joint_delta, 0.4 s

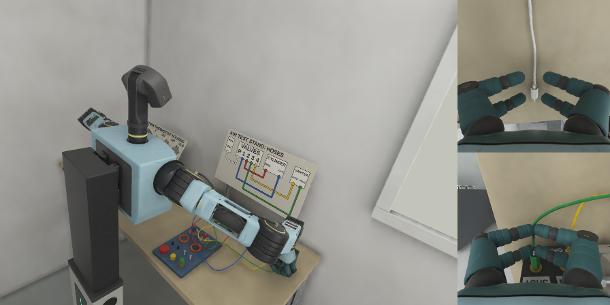R joints 51 77 -75 91 -98 70 106, 405 -458 45, -6 0 -100, 3 100 0, 0, tips 19 -6 109, 19 7 109, -19 8 110, -19 -8 110. L joints 83 86 -131 139 50 -61 145, 241 287 28, 0 0 -100, -14 -99 0, 22, tips 19 19 109, 19 -19 109, -19 -19 109, -19 19 109. Torso joints 828. Base. Camera -379 -732 856, 72 57 -39, 66 -73 15

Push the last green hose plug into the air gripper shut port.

R508480504474499510493500t500506496i500492494m500491494r500509494 L501497501498503500500501t500501500i500500500m500500500r500501500 B500500500
